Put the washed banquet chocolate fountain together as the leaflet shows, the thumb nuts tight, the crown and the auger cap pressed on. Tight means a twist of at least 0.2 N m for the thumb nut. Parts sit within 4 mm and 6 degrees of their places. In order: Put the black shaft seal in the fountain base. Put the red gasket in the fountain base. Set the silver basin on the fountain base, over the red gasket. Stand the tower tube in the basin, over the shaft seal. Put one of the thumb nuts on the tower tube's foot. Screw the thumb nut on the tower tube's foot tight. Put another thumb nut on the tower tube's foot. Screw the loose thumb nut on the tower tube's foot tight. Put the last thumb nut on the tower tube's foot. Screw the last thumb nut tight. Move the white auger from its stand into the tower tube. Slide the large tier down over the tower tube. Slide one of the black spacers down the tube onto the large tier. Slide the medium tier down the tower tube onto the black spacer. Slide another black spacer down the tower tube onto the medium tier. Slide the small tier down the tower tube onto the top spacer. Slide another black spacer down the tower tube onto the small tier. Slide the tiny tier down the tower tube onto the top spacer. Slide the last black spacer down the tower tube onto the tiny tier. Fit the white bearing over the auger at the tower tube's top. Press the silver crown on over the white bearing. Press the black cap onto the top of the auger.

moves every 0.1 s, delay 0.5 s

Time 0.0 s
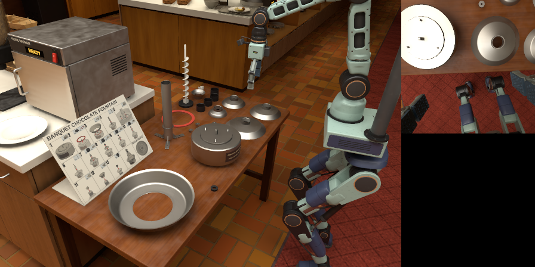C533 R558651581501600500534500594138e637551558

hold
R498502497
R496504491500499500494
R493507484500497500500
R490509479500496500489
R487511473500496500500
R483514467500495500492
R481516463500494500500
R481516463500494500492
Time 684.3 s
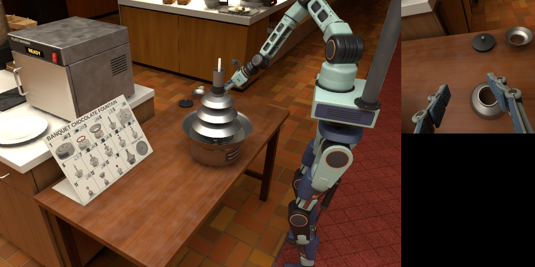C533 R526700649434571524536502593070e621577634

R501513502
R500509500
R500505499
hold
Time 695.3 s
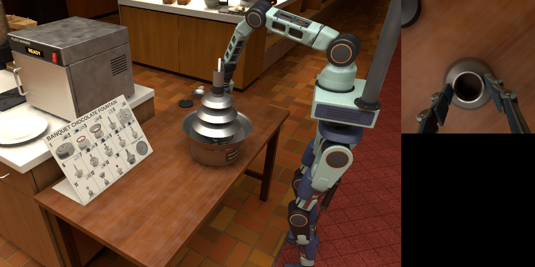C533 R525722654488597520587500550061e559583596

hold
hold
hold
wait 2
R500500500
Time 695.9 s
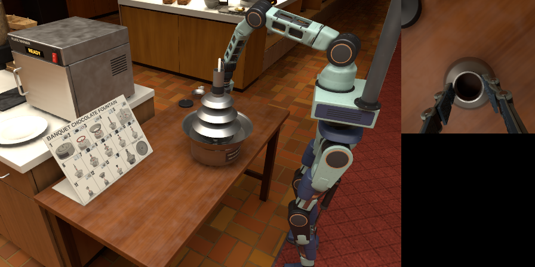C533 R525722654488597520587500550050e559583596

R500499500
R500497500
R500496500
R500494500
R500494500
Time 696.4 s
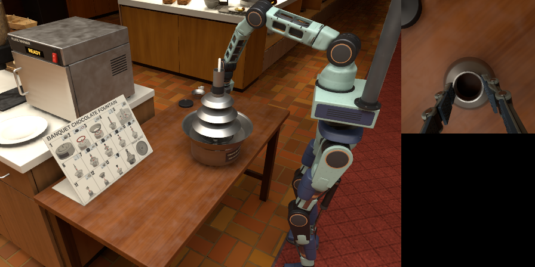C533 R525722654488597520587501550050e559583596

R500493500
R500493500
R499494500
R500495500
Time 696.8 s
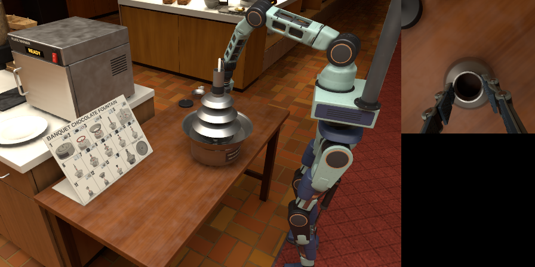C533 R525720654488597520587500550050e559581595

R500496500
R500497500
hold
hold
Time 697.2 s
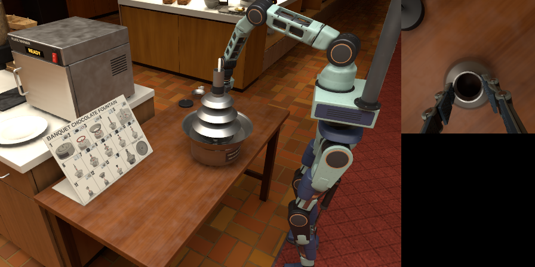C533 R525718654488597520587500550050e559579595

hold
hold
hold
R500498499
